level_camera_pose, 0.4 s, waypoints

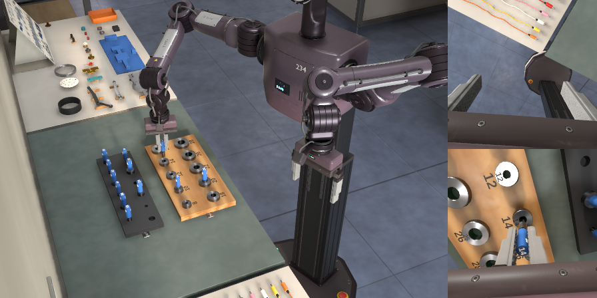R -237 1266 1625, 0 100 0, -98 0 -18, 14. L 215 950 1053, 0 100 0, -70 0 71, 110. Base. Camera 1350, -1 62 79, 100 1 0
R441816656500600500402500482014 L554737513500600500430500571110 B500500500

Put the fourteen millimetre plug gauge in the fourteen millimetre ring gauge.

R441822656500600500402500482000
